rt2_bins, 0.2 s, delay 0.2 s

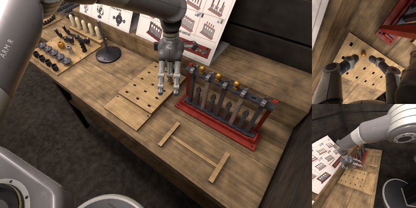R 729 -38 85, -5 -2 -100, -94 -35 5, 28, tips 0 -27 176, 30 124 157, 0 24 178, -30 124 157. Base. Camera 170 -303 668, 52 33 -79, 47 -88 -6

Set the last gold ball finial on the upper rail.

0 128 128 120 128 128 128 209 128 129 128 128 128 128 128 127 128 128 128 128 128 128 128
